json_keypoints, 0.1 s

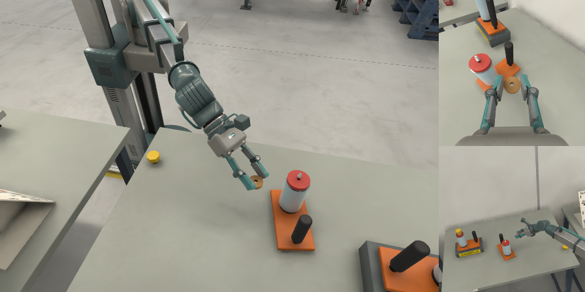R 600 -682 150, 71 -43 -56, -52 -85 0, 33. Camera 603 -1052 644, -16 66 -73, 97 22 0
{"arm": {"points": [515.8, -630.5, 217.6, 614.2, -659.9, 150.1, 586.7, -704.9, 150.3]}}

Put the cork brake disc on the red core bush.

{"arm": {"points": [554.1, -605.1, 245.6, 652.3, -631.4, 178.1, 632.0, -670.5, 178.3]}}
